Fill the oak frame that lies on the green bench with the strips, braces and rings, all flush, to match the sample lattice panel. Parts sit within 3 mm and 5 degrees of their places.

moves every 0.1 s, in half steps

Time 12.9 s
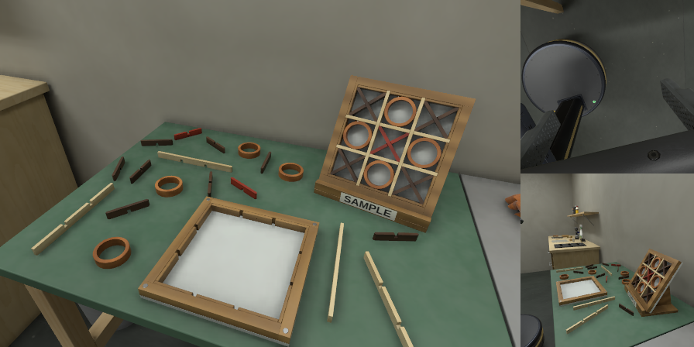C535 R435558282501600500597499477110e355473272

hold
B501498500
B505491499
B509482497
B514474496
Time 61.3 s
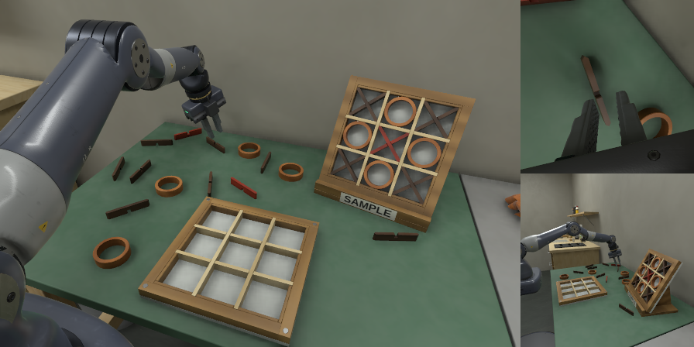C535 R470614468523595521571469564021e445535375

hold
hold
R499514498
R497530500
R497538500
R499538498
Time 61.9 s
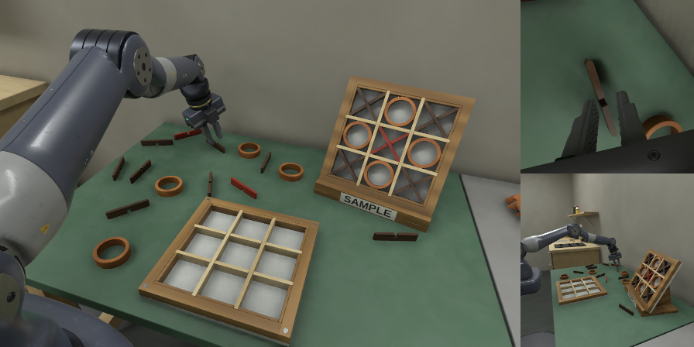C535 R470620468523595520571469564021e445538376

R500526497
R500516497
hold
hold
R500498497500500500478
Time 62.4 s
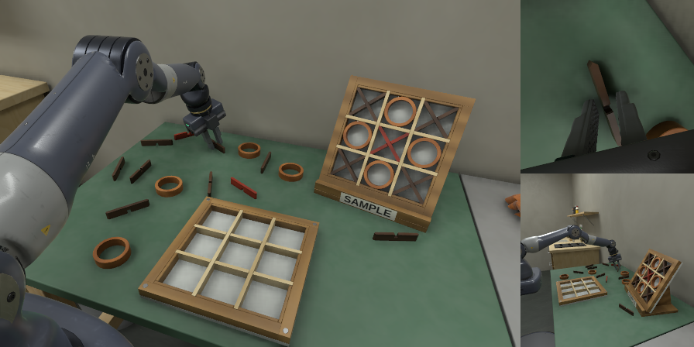C535 R469624468523595521571469564021e445540377

hold
hold
hold
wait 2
R502496499
R502484499
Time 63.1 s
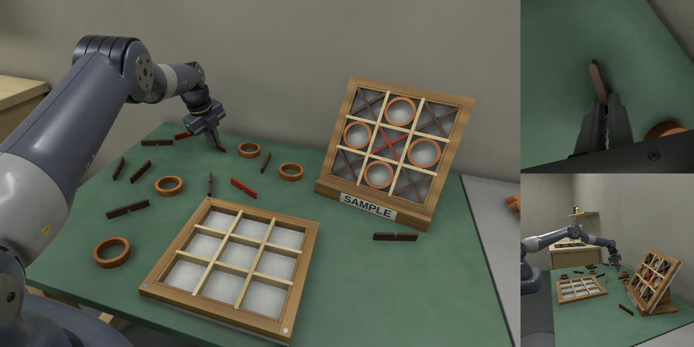C535 R469624468523595521571469564006e445540377

R502468496
R501444486500496500500
R501432470500488503500
R505446447497476505500
R510476424495468507500
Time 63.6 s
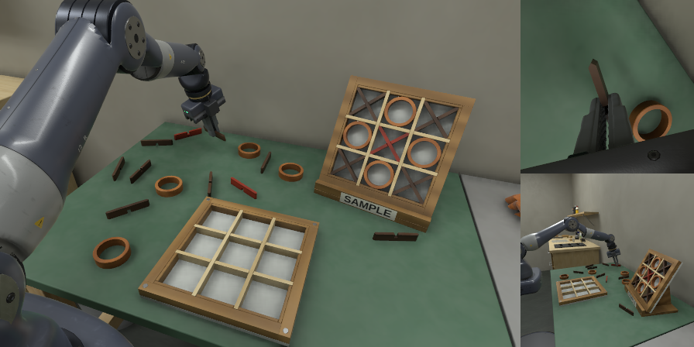C535 R470612464520595522566470569006e446524371

R510494414494464508500
R507498411494464508500
R508498413494464508500
R510498414494464508500
R508500413492462506500
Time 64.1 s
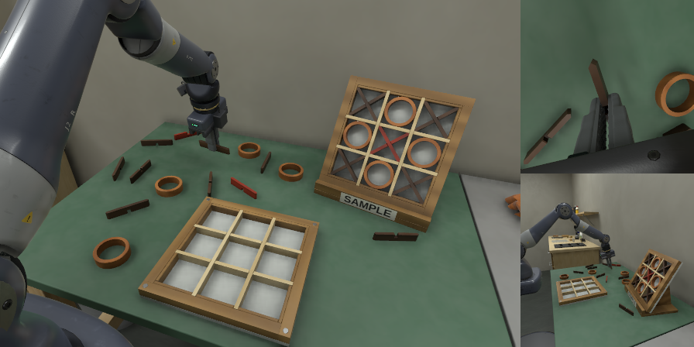C535 R472611441506598521541478588006e451506359

R508500413491462505500
R508498413491462505500
R508498413491462505500
R510498411491462505500
R511500413490464503500
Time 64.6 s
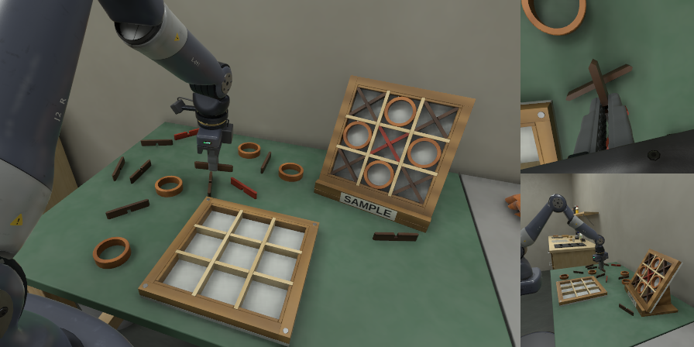C535 R475611418496599514508486599006e455497349

R510500411490464503500
R510500411490462503500
R511500413490462500500
R511504416490464500500
R510510421492468499500
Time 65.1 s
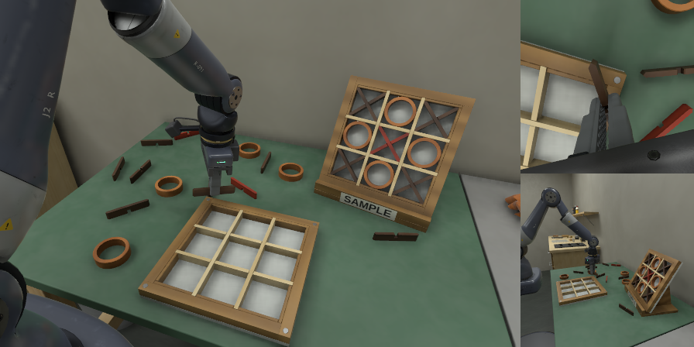C535 R478612392491600501470496595006e458491340

R509514433493472501500
R506512454494480499500
R504508473497488500500
R501504486
hold
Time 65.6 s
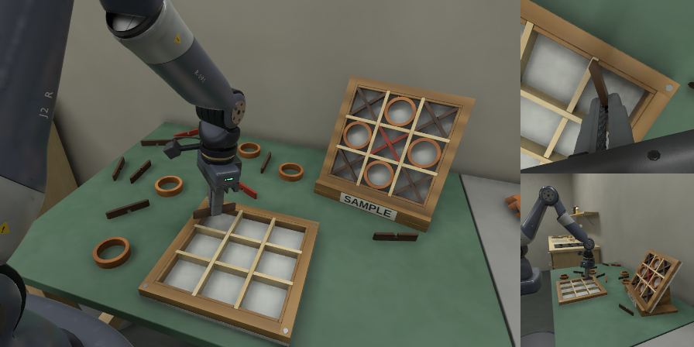C535 R479615381491599496455500589006e460490338

hold
R500500500
hold
hold
hold
R500500500
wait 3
R506510501498500501500
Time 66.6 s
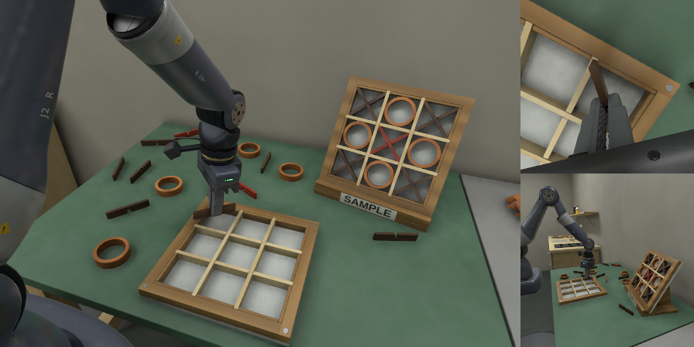C535 R479615381491599496455500589006e460490338

R510518502
R511516504
R511508504
R507508502503500495500
R503510500505498491500
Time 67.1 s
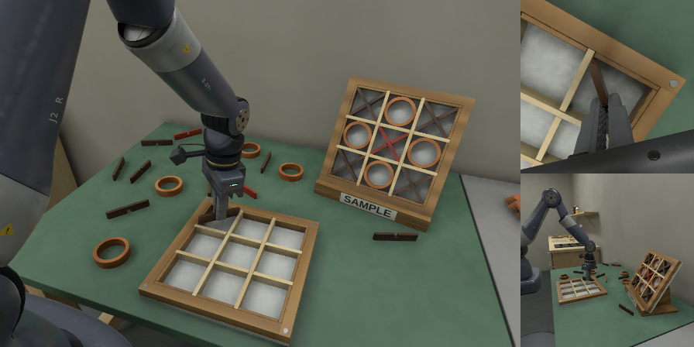C535 R481619382493600496455500589006e462493341

R500514500505498488500
R499518498507500489500
R499516498505500493500
R499512498502500496500
R499506498
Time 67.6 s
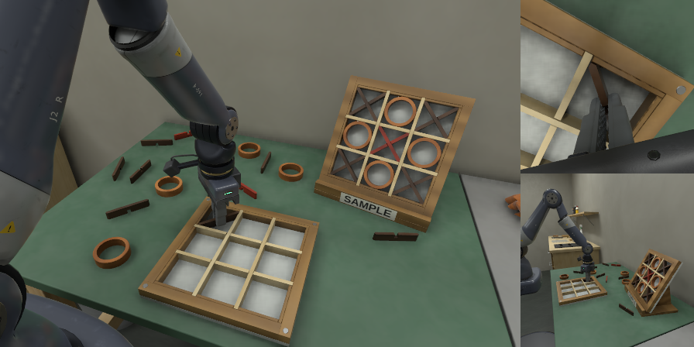C535 R481623382500600500454500589006e460493342

hold
hold
R500500500
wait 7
R500500500500500500514
R500500500500500500506
hold
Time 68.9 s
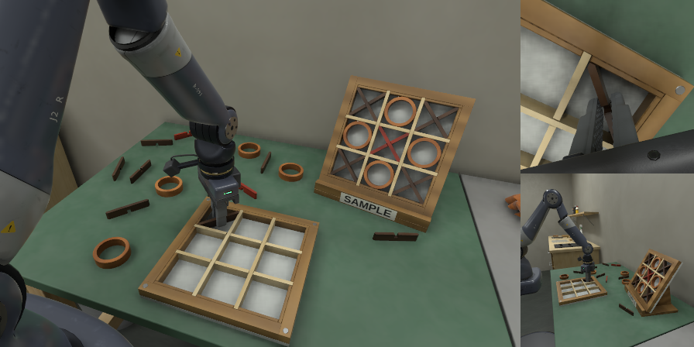C535 R481623382500600499455501589012e460493342

R500498497
R500496497
R499486498
R497472500
R493452514504500499500
R488442536506500498510
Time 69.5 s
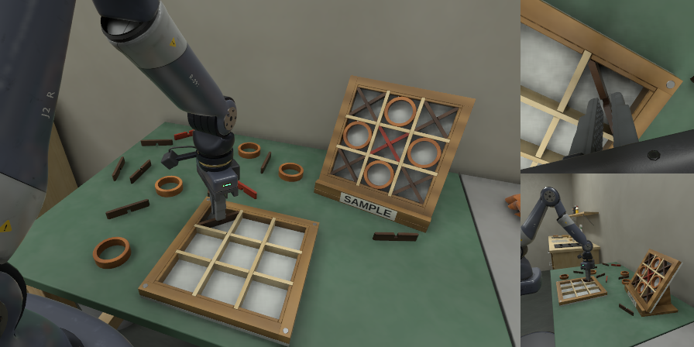C535 R481619382500600500455500589012e458490339

R478458565507500496500
R470482589510500497500
R468496599513500497500
R466500600515498496500
R467500598515498496500
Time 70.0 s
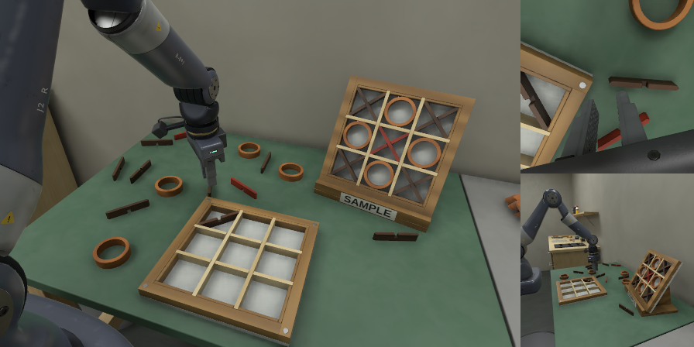C535 R474611404503600509454493589022e451492345

R467500598515500496500
R468500599515500496500
R468498599513498494500
R468498599513498494500
R466498600515498496500
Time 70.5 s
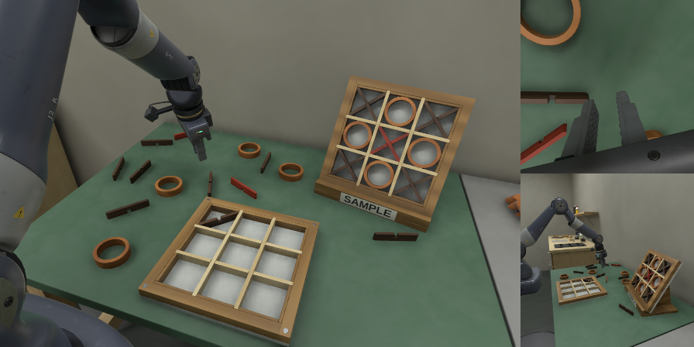C535 R464611432508597521453485587022e446502356

R467500598513498497500
R467498598513498497500
R468498599515498496500
R468498599515498496500
R468500596515498496500
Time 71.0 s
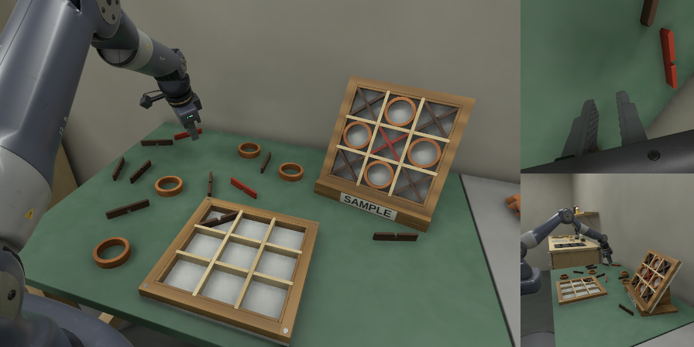C535 R454611462511593534450476583022e440516368

R468502596513498494500
R472506585512498495500
R476510572510496497500
R485508548509498498500
R493506526506500498500
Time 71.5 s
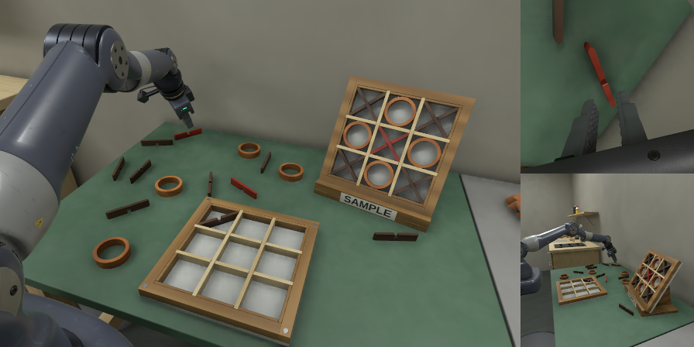C535 R447613483514590542448471580022e436537377

R498502510
hold
hold
hold
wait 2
R503496497
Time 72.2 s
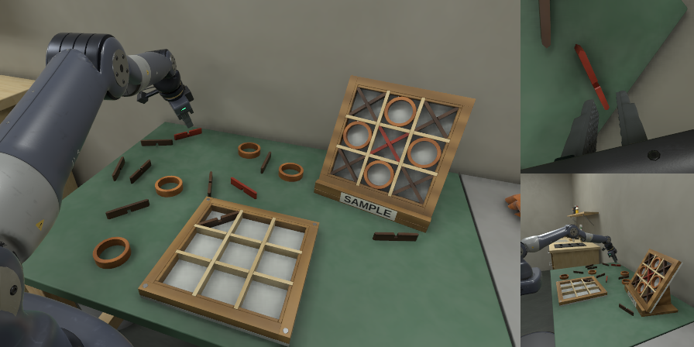C535 R446614485514589544448469580022e435540378

hold
hold
R500500497
R499512496
R497528497500498500500
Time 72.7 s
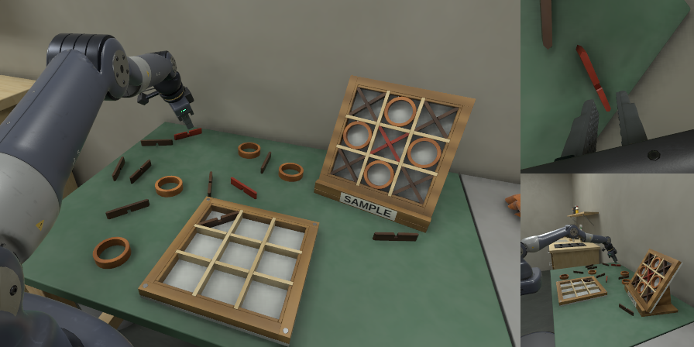C535 R446615485514589544448469580022e435540378

R497536497
R500536497
R500526497
R502514499
hold
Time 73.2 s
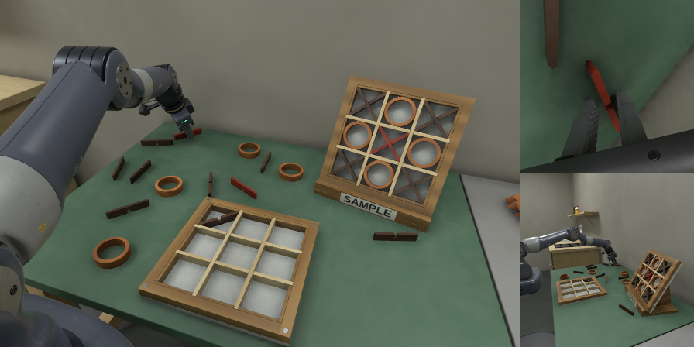C535 R446624485514589543447470579022e435545379

hold
R500498497501500502478
hold
hold
hold
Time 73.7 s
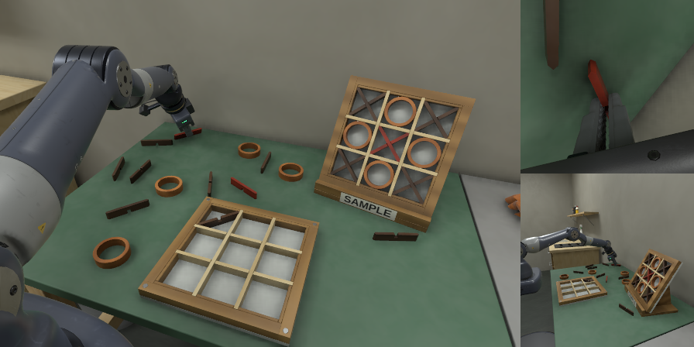C535 R446624485514589544447469579006e435544379

hold
hold
R502496496
R503484497
R503468497500502500500
R505446491500506500500
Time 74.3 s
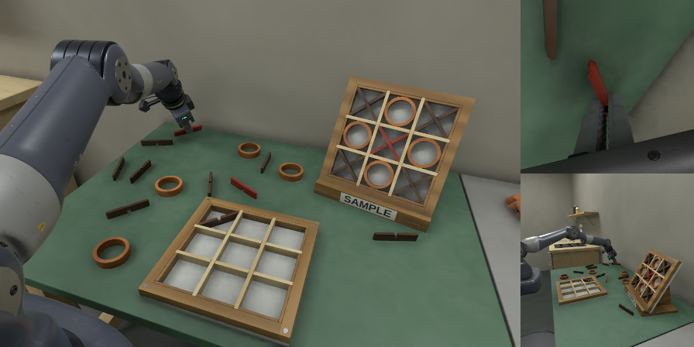C535 R446619484514589544448469580006e435542378

R509432480499512498500
R516448463497524500500
R522478451496534498500
R526492447496538498500
R525496446496538501500
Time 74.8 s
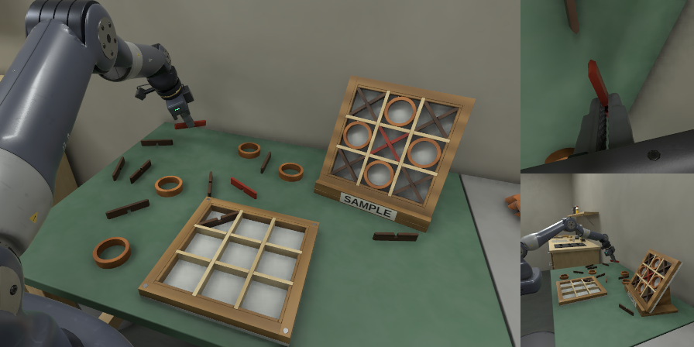C535 R451611475524590537468471590006e434528374

R527498444496538501500
R525498443494538499500
R524498444496538501500
R522498445496538501500
R524500444496538501500
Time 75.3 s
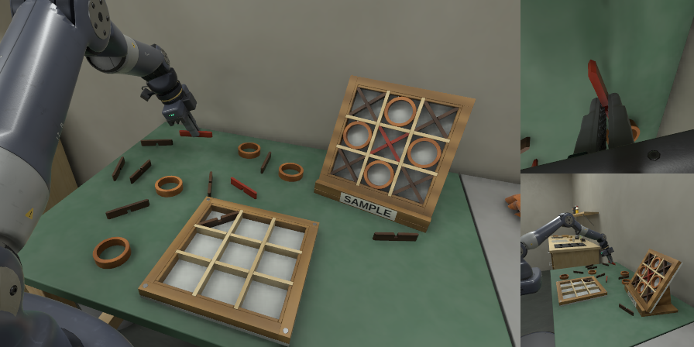C535 R458611459535591521506475597006e435520370

R524498444496538501500
R524498444496538501500
R522498445496538501500
R521500444497538503500
R521498444497538503500
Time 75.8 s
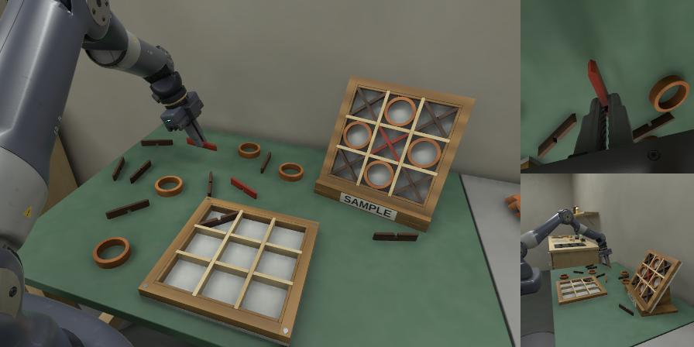C535 R464611444538592505541478589006e437515368

R521498444497538503500
R521500444497538503500
R521498444497538503500
R519498445497538503500
R519498445498538504500
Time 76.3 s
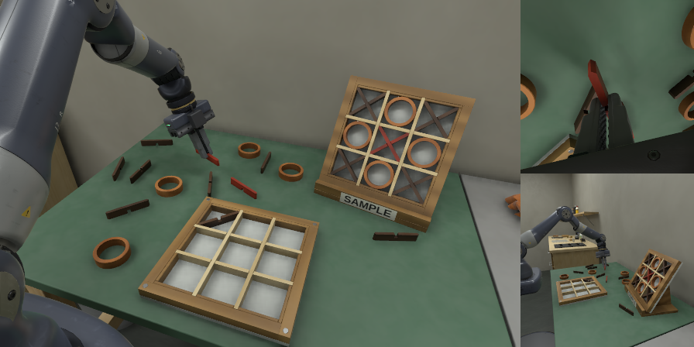C535 R469611429535593490570482569006e440511365

R519498445498536504500
R519498445498538504500
R518500446498538504500
R518498446498538504500
R518498446500538503500
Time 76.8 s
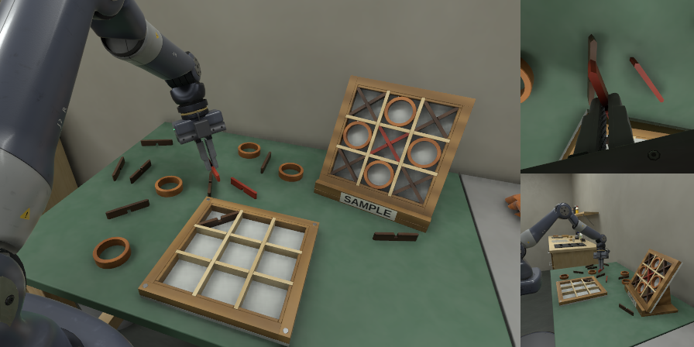C535 R474611415525594478591485539006e446507361

R518498446500538503500
R518498446498536504500
R518498446499538506500
R516498448501538504500
R516498448501538504500
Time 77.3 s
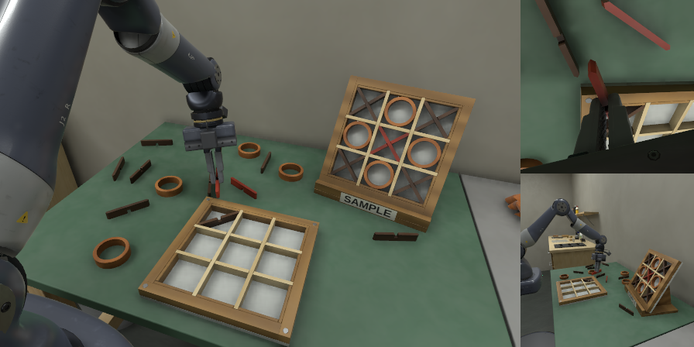C535 R479611401512595471599489504006e452502355

R518500446500538503500
R519498448501536502500
R516498448503536503500
R516498450501538504500
R516500450501538504500
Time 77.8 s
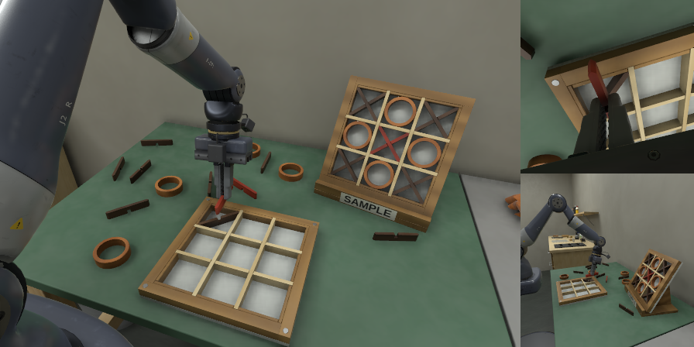C535 R484611387498596470595492469006e459498349

R518498449503538503500
R518498449503538503500
R517500452503538503500
R517500452501538502500
R518498449501536502500
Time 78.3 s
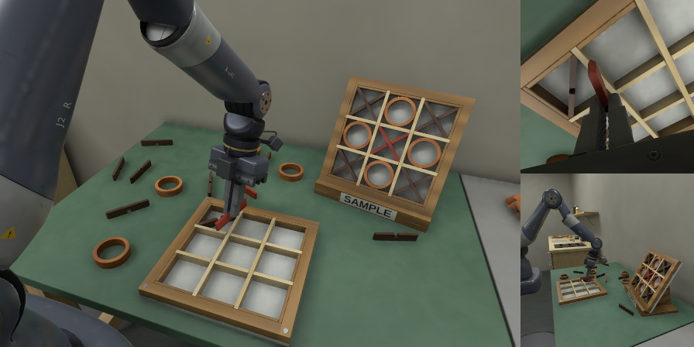C535 R488612375487596475580495440006e465494340

R517498452504536502500
R517502452504538502500
R519506453503538500500
R517508458503534500500
R513512463503528500500
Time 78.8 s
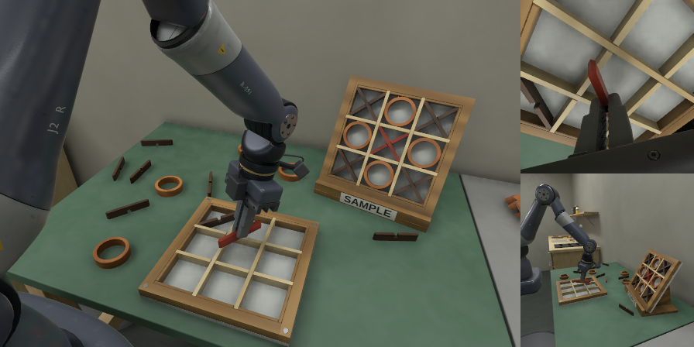C535 R494613361478596485552499415006e470491332

R510512474501520502500
R506508485500510500500
R502504493500504500500
hold
hold
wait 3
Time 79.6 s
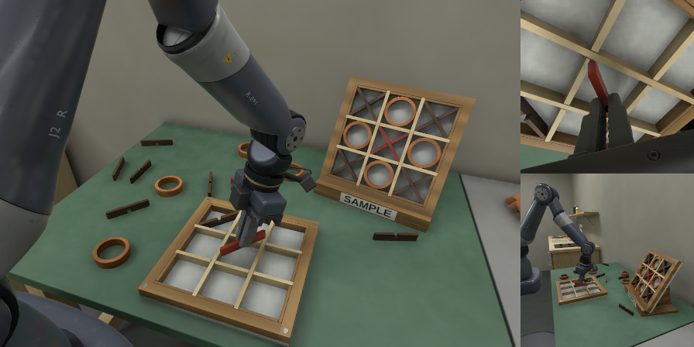C535 R495615359476596487546500411006e473491330

R497500500
hold
hold
hold
R493508495503502497500
R488516492503502495500
